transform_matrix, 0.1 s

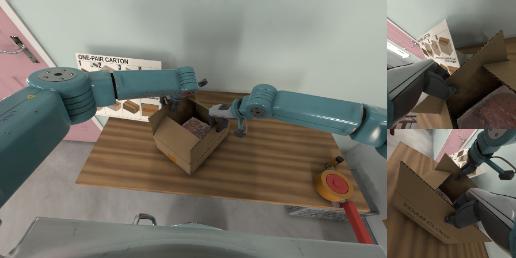R 469 -56 977, 0 0 -100, 60 80 0, 0, tips 15 39 124, 21 51 125, 1 51 125. L 562 129 976, 0 1 -100, -60 -80 -1, 0, tips 15 -39 124, 21 -51 125, 2 -51 125. Base. Head 4 54. Camera 109 5 1462, 59 4 -81, 7 -100 0
right matrix: -0.796 0.605 0.000 0.469 0.605 0.796 0.001 -0.056 0.000 0.001 -1.000 0.977; gripper: 0.000; thumb: 0.015 0.039 0.124; index: 0.021 0.051 0.125; middle: 0.001 0.051 0.125
left matrix: 0.798 -0.603 0.004 0.562 -0.603 -0.798 0.008 0.129 -0.002 -0.008 -1.000 0.976; gripper: 0.000; thumb: 0.015 -0.039 0.124; index: 0.021 -0.051 0.125; middle: 0.002 -0.051 0.125
base: 0.000 0.000 0.000
head: 0.070 0.942

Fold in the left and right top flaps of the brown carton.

right matrix: -0.758 0.652 0.000 0.460 0.652 0.758 0.001 -0.057 0.000 0.001 -1.000 0.977; thumb: 0.019 0.072 0.106; index: 0.018 0.028 0.113; middle: 0.005 0.039 0.119
left matrix: 0.759 -0.651 0.004 0.565 -0.651 -0.759 0.007 0.122 -0.002 -0.008 -1.000 0.977; thumb: 0.020 -0.072 0.107; index: 0.019 -0.030 0.113; middle: 0.005 -0.038 0.119
head: 0.068 0.943
